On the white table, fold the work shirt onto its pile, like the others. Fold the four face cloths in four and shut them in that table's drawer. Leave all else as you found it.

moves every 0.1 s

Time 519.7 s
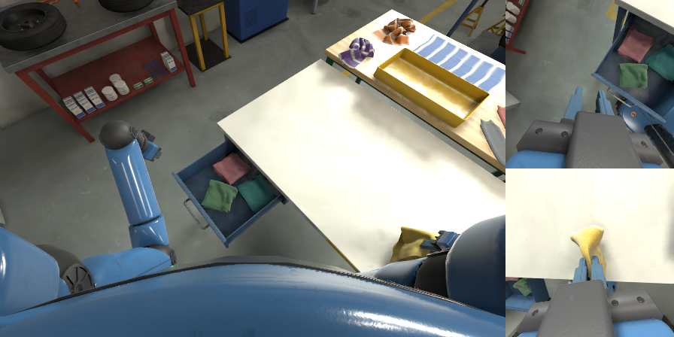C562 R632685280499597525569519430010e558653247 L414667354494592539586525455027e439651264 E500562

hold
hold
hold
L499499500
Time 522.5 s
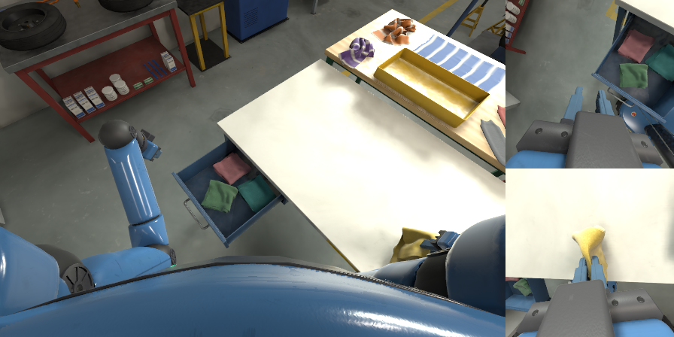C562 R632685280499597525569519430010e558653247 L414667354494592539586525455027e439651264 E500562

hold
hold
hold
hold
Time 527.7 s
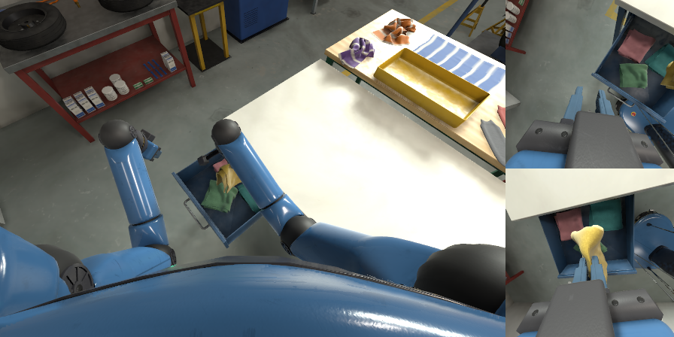C562 R478681350500599516564513424010e528643278 L414667354494592539586525455027e439651264 E500562

R460498498499500500500
R459498497499500500500
R461498497
R469498497499500500500
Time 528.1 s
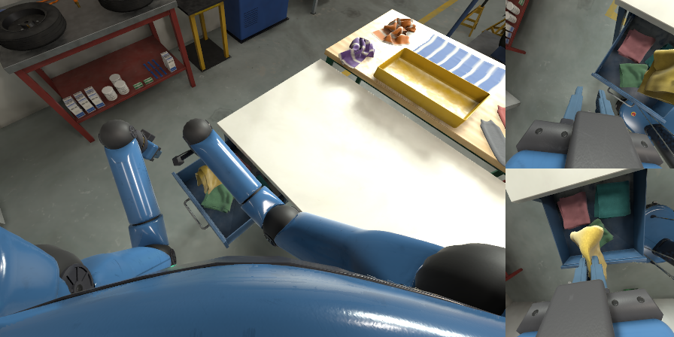C562 R461680348500599515564511424010e517637283 L414667354494592539586525455027e439651264 E500562

R478498497
R489498498
R497499499
hold
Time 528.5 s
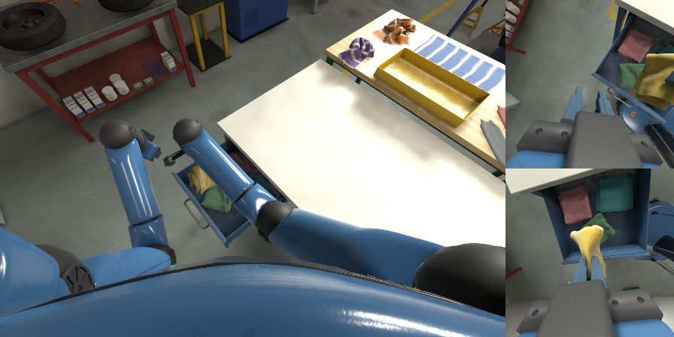C562 R456680348500599514564511424010e513634284 L414667354494592539586525455027e439651264 E500562

hold
hold
hold
hold
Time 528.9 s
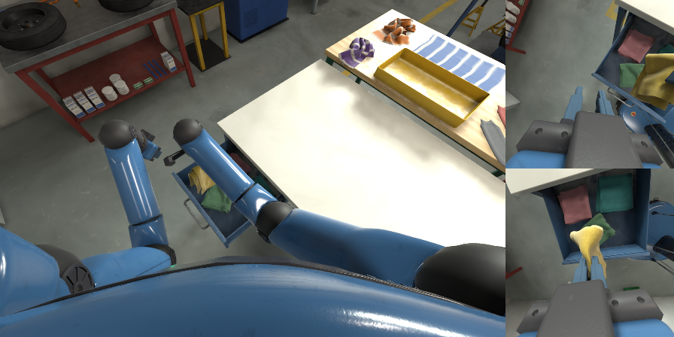C562 R456680348500599514564511424010e513634284 L414667354494592539586525455027e439651264 E500562

hold
hold
hold
hold
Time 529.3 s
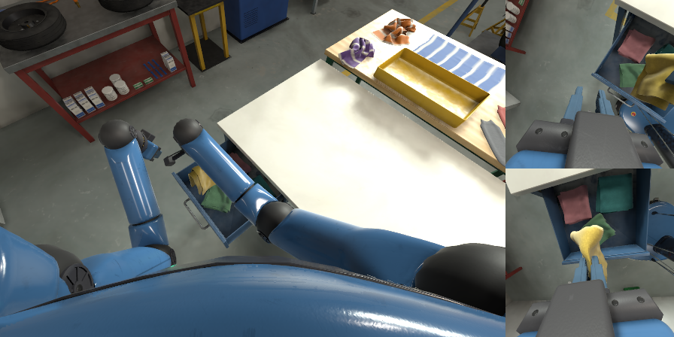C562 R456680348500599514564511424010e513634284 L414667354494592539586525455027e439651264 E500562

hold
hold
hold
hold
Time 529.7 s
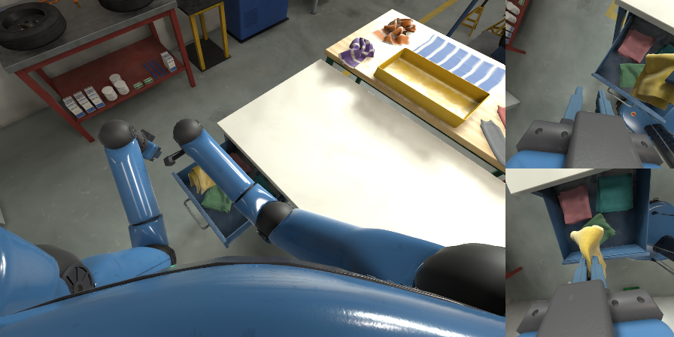C562 R456680348500599514564511424010e513634284 L414667354494592539586525455027e439651264 E500562

hold
hold
hold
hold
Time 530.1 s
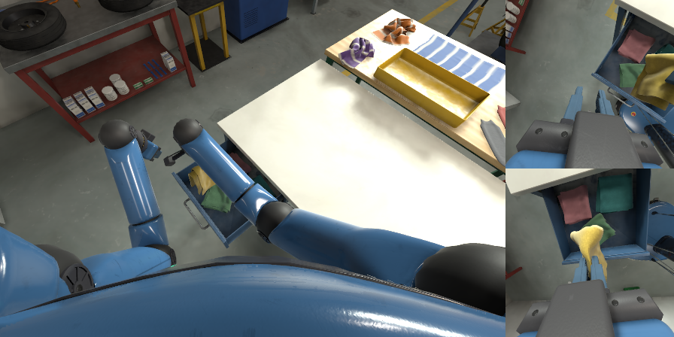C562 R456680348500599514564511424010e513634284 L414667354494592539586525455027e439651264 E500562

hold
R500501500 L500501500
R500506500e500506501 L500506500e500506499
R500513500e500513501 L500513499e500514499
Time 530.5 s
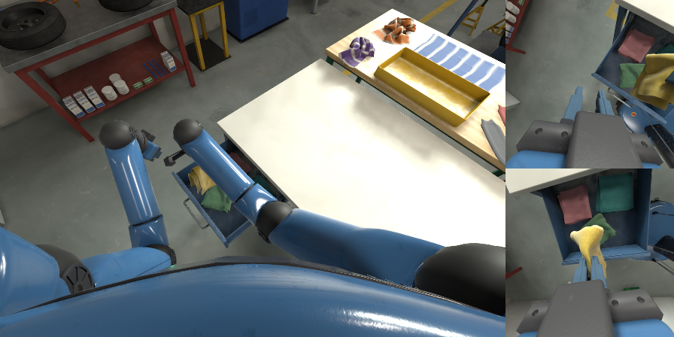C562 R456681348500599514564511424010e513633284 L414667354494592539586525455027e439650264 E500562

R500519500e500519500 L500519499e500519499
R500523500e500520500 L500523500e501521498
R500524500e501521500 L500525501e501521497
R500521500e500520500 L500521500e500520499
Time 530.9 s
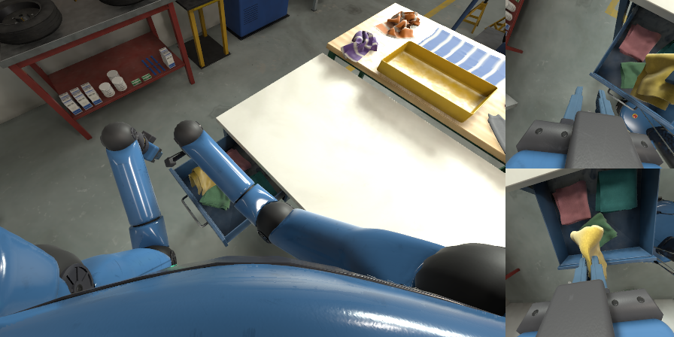C562 R456682348500599514564511424010e513633284 L414669354494592539586525455027e439650263 E500562

R500519500e500520500 L500518500e500520499
R500519500e500520500 L500519500e500520499
R500519499e500520500 L500519500e500520499
R500519500e500520500 L500519500e500520499
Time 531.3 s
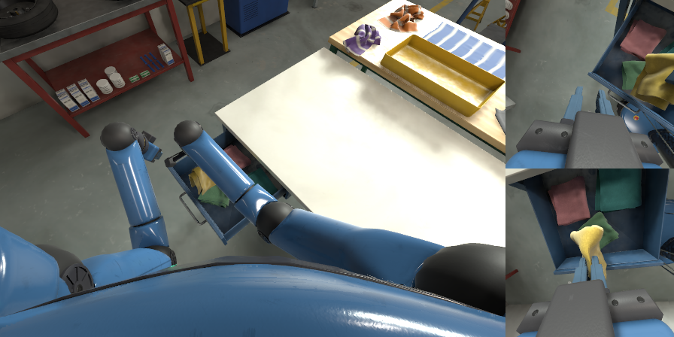C562 R456682348500599514564511424010e513634284 L414669354494592539586525455027e439651263 E500562

R500519500e500520500 L500519500e500520499
R501518500e500520501 L500518500e500520500
R501518500e500520500 L501519500e500520500
R500520500e500520500 L501519500e500520499
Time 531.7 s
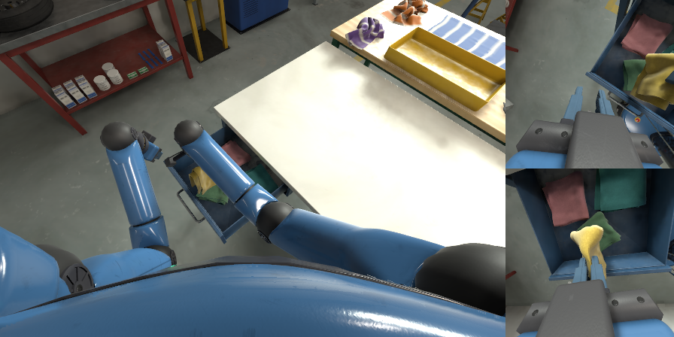C562 R456682348500599514564511424010e513634284 L414669354494592539586525455027e439651263 E500562

R500520499e500520500 L500519499e500520499
R500517499e500520500 L500518499e500520500
R500513500e499519501 L500514500e499519502
R500507500e499512501 L500507500e499512502
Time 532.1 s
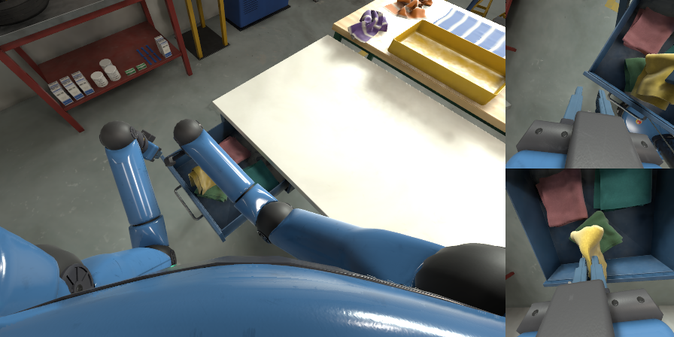C562 R456680348500599514564511424010e513633284 L414667354494592539586525455027e439650263 E500562

hold
hold
hold
hold
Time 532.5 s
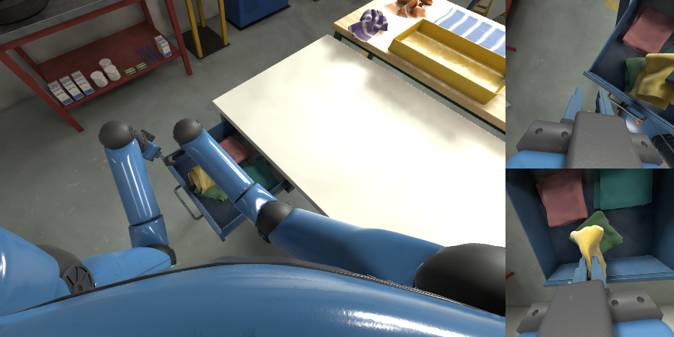C562 R456680348500599514564511424010e513634284 L414667354494592539586525455027e439651264 E500562

hold
hold
hold
hold
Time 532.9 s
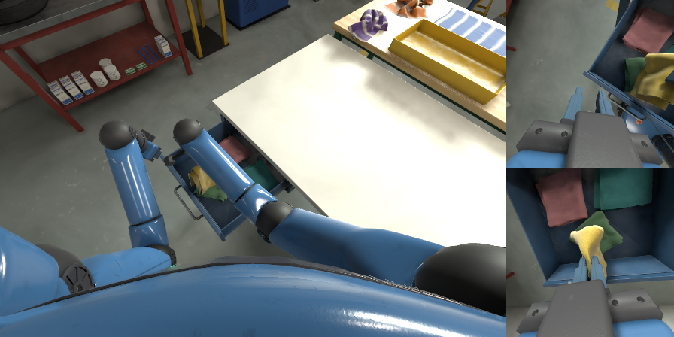C562 R456680348500599514564511424010e513634284 L414667354494592539586525455027e439651263 E500562

hold
hold
hold
hold
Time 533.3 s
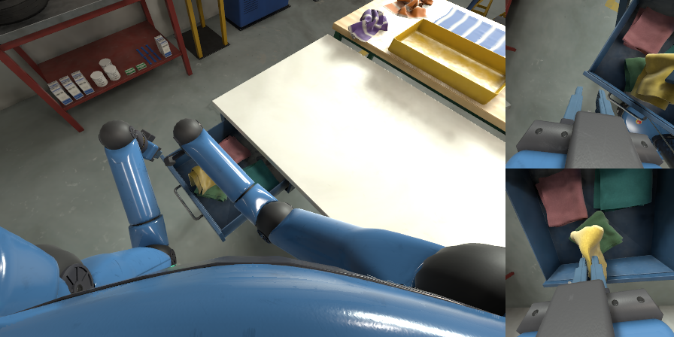C562 R456680348500599514564511424010e513634284 L414667354494592539586525455027e439651263 E500562

hold
hold
hold
hold
hold
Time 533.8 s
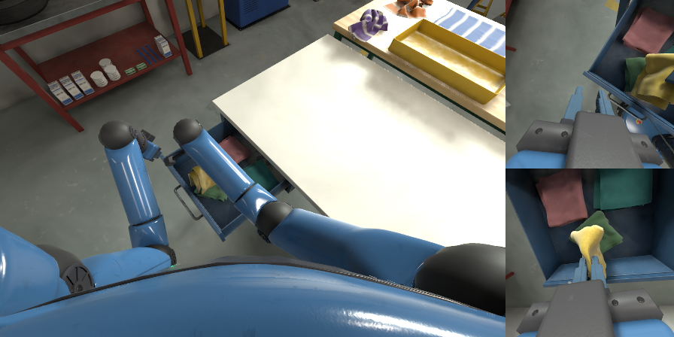C562 R456680348500599514564511424010e513634284 L414667354494592539586525455027e439651263 E500562

R501505502499501500500
R502511503499503501500
R503515504500504501500
R504517503500504501500
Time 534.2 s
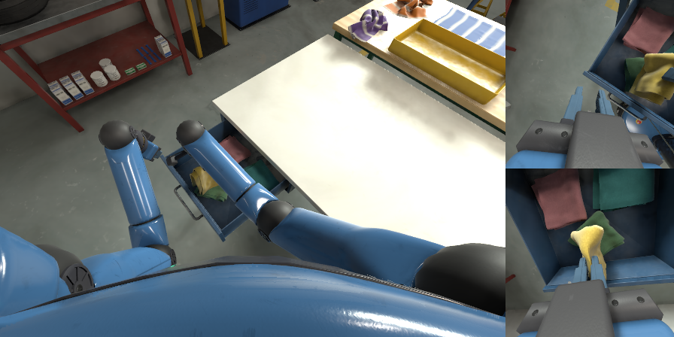C562 R457685349500599514561511422010e513634285 L414667354494592539586525455027e439651263 E500562

R505514500500503500500
R506509495
R510506488
R514506483499500499500
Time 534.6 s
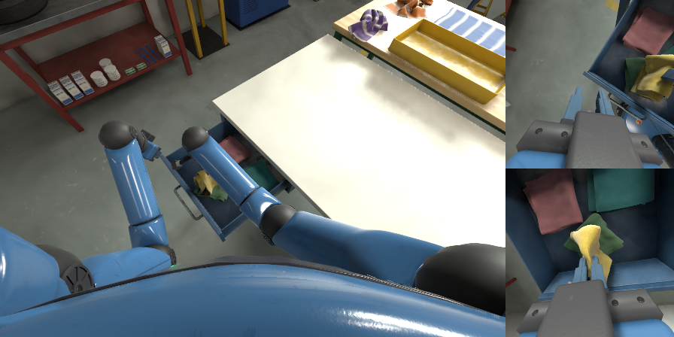C562 R459689348500599514559511420010e516637282 L414667354494592539586525455027e439651263 E500562

R516506481499500498500
R515506482
R514507483500499498500
R513508484499499498500
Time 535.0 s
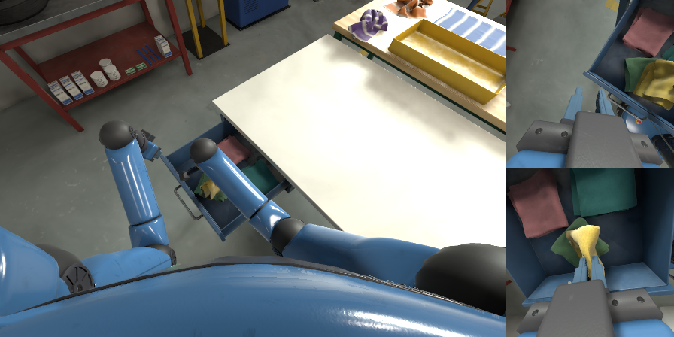C562 R467692339503599513560509421010e522642276 L414667354494592539586525455027e439651264 E500562

R513509485498500498500
R512510485498500498500
R511511486499499498500
R511511486499499498500
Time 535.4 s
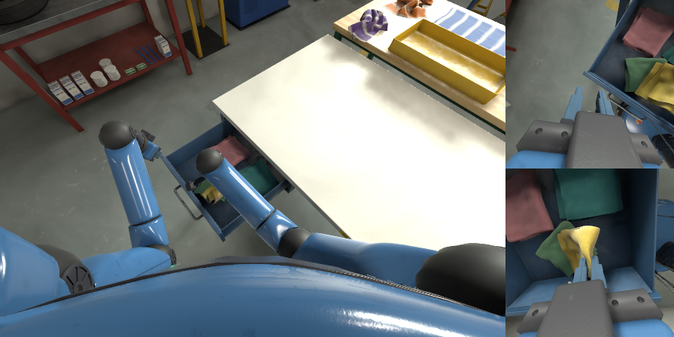C562 R472697333505599511561506421010e527646271 L414667354494592539586525455027e439651264 E500562

R512512486498500498500
R511512487498499498500
R510514487498498498500
R510515488498499498500
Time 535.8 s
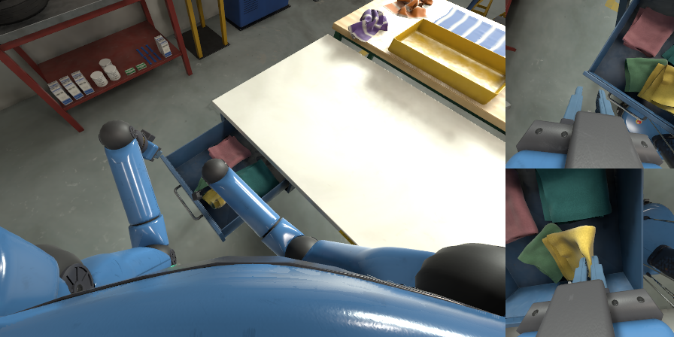C562 R477703327508599509563502422010e530648266 L414667354494592539586525455027e439651264 E500562

R509516489497499498500
R507516490497499498500
R506517491498499498500
R505518493498499498500
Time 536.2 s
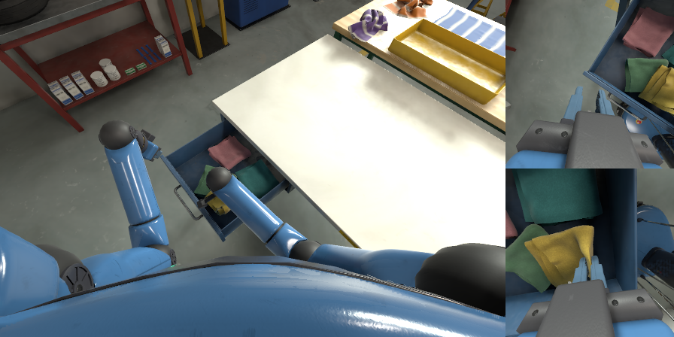C562 R481710322511599505564497423010e533649264 L414667354494592539586525455027e439651264 E500562

R503515495
R502511497499500499500
hold
R500501500
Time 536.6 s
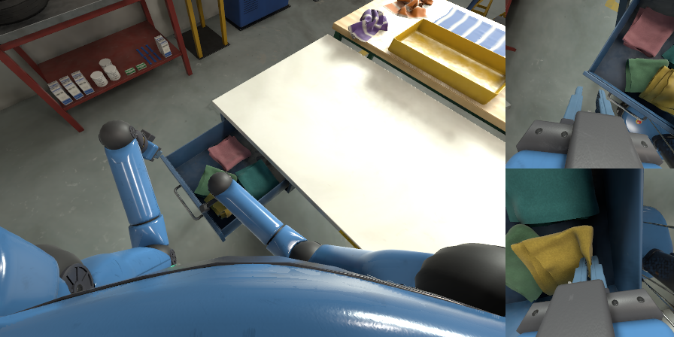C562 R482715321513599504564495423010e533649264 L414667354494592539586525455027e439651264 E500562

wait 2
R500499500500500500521
hold
R500500499
hold
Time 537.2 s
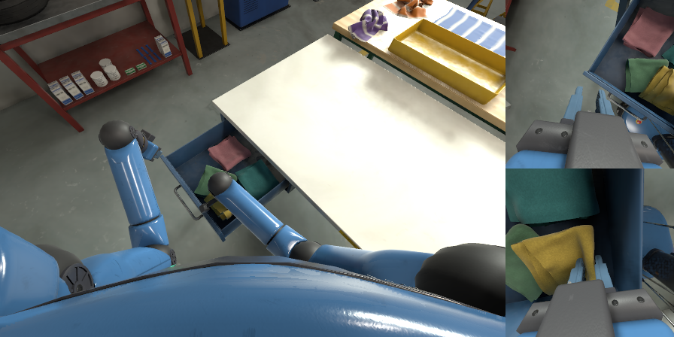C562 R482715321512599504564495423029e533649264 L414667354494592539586525455027e439651264 E500562

hold
hold
hold
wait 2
R500493500
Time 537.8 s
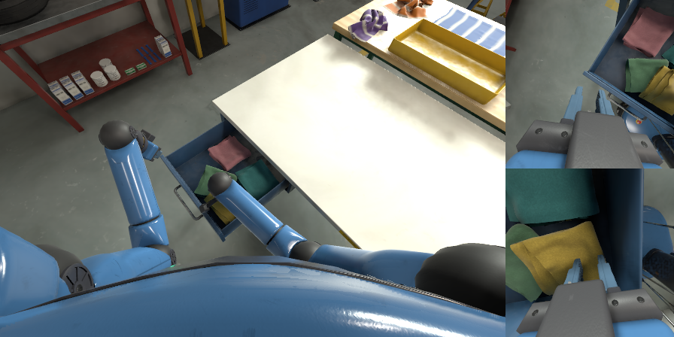C562 R482715321513599504564495423031e533649264 L414667354494592539586525455027e439651264 E500562

R499486499
R498480499
R499475500
R499473501500500501500
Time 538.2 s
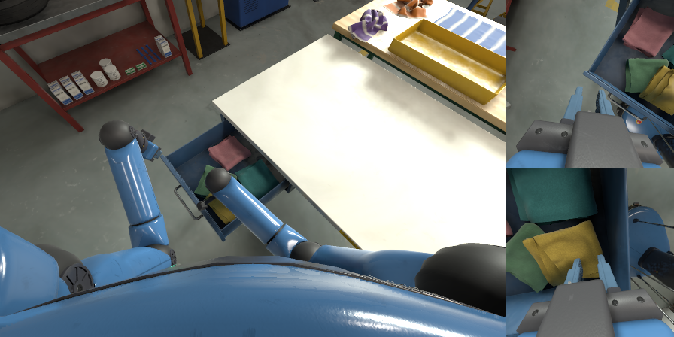C562 R481707321512599504564495423031e533649264 L414667354494592539586525455027e439651264 E500562

R498474503501500503500
R497476507502500504500
R496476511502500504500
R495476516502500504500
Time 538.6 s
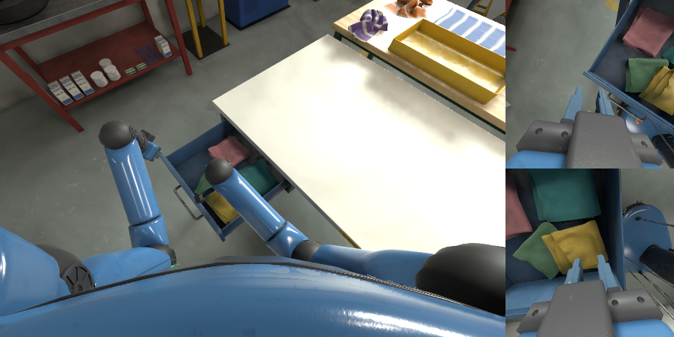C562 R480696324507600506564501423031e533649265 L414667354494592539586525455027e439651264 E500562

R495478518502500504500
R496483515502500504500
R497487512502500503500
R499493507
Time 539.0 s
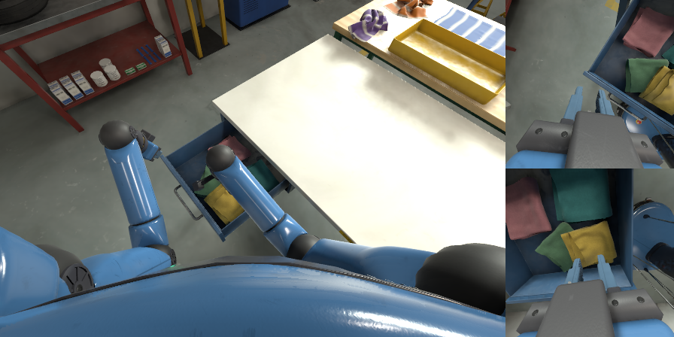C562 R478688330501600509564507424031e531648268 L414667354494592539586525455027e439651263 E500562

hold
hold
R497505499499500500496
R494510498498499501490
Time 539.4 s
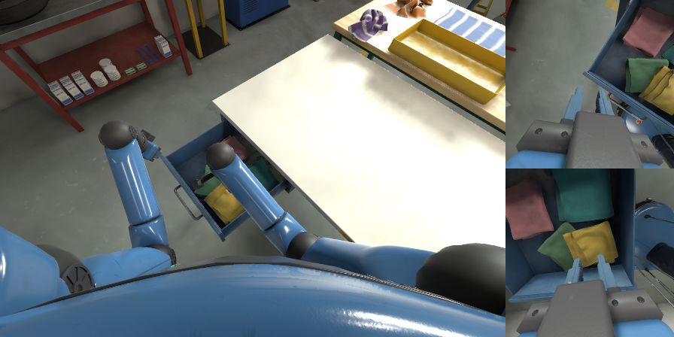C562 R477688331501600509564506424031e530647269 L414667354494592539586525455027e439651264 E500562

R491515498497499501500
R489518498497499502484
R489520498497499502500
R491521497496498502494
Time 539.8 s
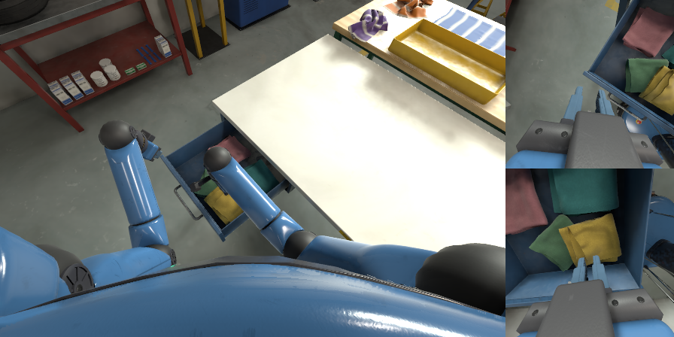C562 R473696330499600504565504424015e529646270 L414667354494592539586525455027e439651264 E500562

R492521497496498502500
R493521498496499502500
R495521498
R496522498498499501491
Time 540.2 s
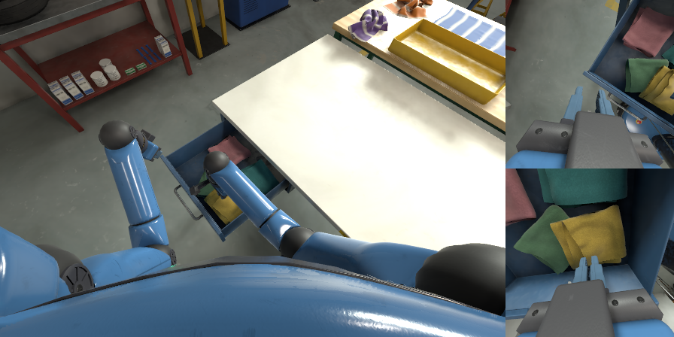C562 R470706329496600499567501426009e527645272 L414667354494592539586525455027e439651263 E500562

R496523498498499501500
R497521499499499501500
R498517499499499501500
R499512500
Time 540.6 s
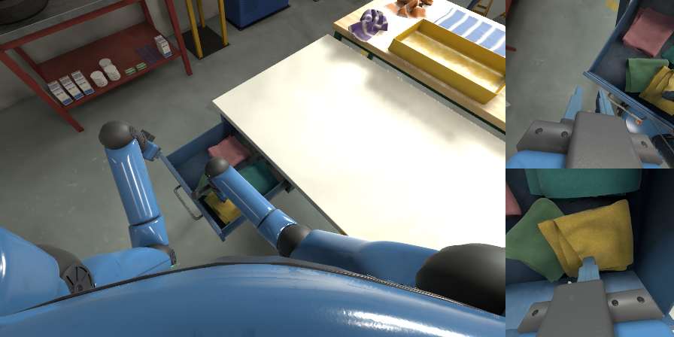C562 R469714328496600496568500427000e526644273 L414667354494592539586525455027e439651264 E500562

R499506500
hold
hold
hold
hold
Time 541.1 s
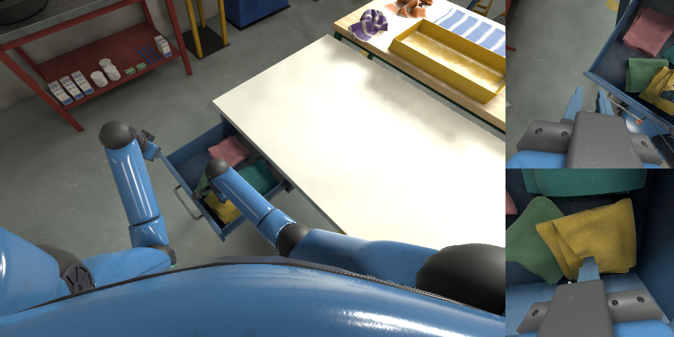C562 R468717328495600496568500427000e525644274 L414667354494592539586525455027e439651264 E500562

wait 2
R500501500
hold
R499499502
R497499503
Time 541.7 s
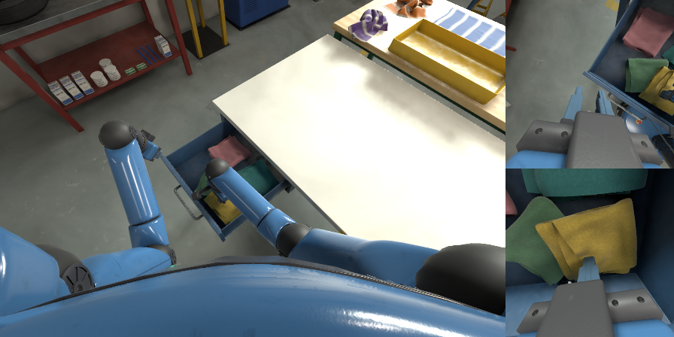C562 R468717329495600496568500427000e525644274 L414667354494592539586525455027e439651264 E500562

R496500504
R495501504
R495500504
R496500504
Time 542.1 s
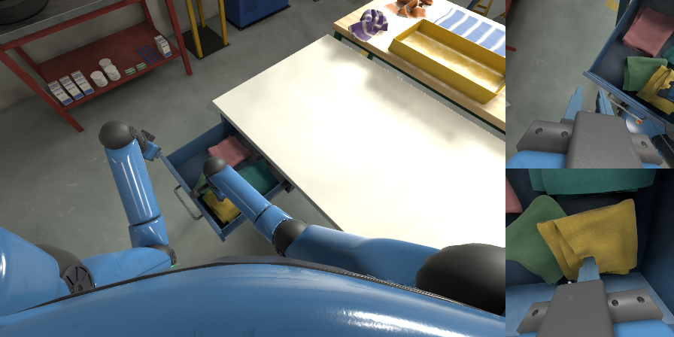C562 R466717330495600496568500427000e523643276 L414667354494592539586525455027e439651264 E500562

R496500504
R496500504
R496500504
R496501504
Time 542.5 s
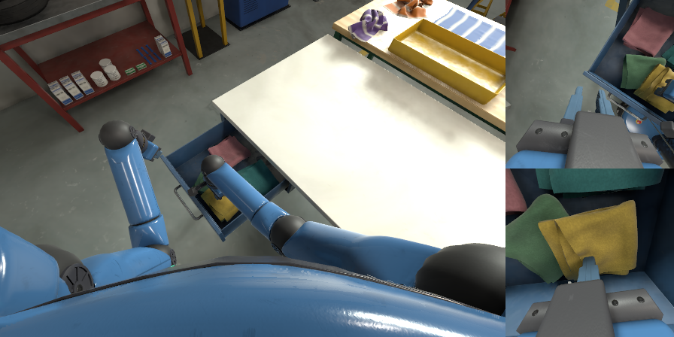C562 R464717332495600496568500427000e521641278 L414667354494592539586525455027e439651264 E500562

hold
hold
hold
hold
R500497500500500501514
